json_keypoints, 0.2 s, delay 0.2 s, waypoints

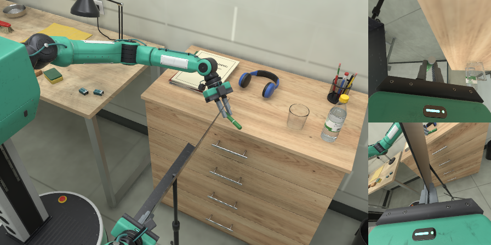R 721 -38 151, -18 87 -47, 94 0 -34, 2. L 715 552 79, 63 -34 -69, 51 86 4, 15. Camera 1061 -453 1015, -35 64 -68, 88 48 0
{"right": {"points": [741.7, -141.7, 207.5, 710.3, -37.9, 155.0, 730.9, -37.8, 147.5]}, "left": {"points": [638.7, 593.0, 162.7, 723.6, 566.9, 80.2, 706.0, 537.2, 78.7]}}

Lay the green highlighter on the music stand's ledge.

{"right": {"points": [741.0, -141.0, 207.4, 710.9, -36.9, 154.8, 729.7, -36.9, 147.9]}, "left": {"points": [582.1, 590.9, 162.1, 642.6, 527.0, 79.9, 625.9, 515.9, 78.7]}}
